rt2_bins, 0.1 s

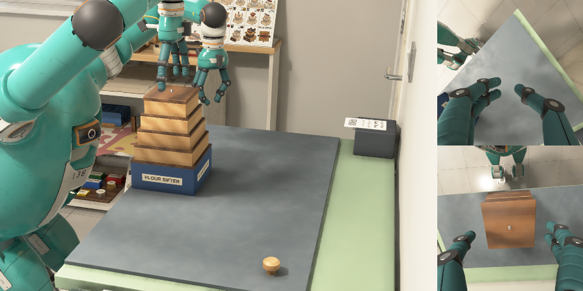R 374 8 274, -1 -1 -100, 2 100 -1, 118, tips 0 -68 146, 12 67 147, -12 67 147. L 394 307 132, 0 0 -100, 72 70 0, 21, tips 0 16 146, 12 -23 146, -12 -22 146. Base. Camera 832 -1354 688, -23 90 -38, 97 25 1

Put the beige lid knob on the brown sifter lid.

0 135 120 130 128 128 131 62 128 130 128 128 126 128 128 126 128 128 128 128 128 128 128 213 128 128 128 128 128 128 128 128 128 128 128 128
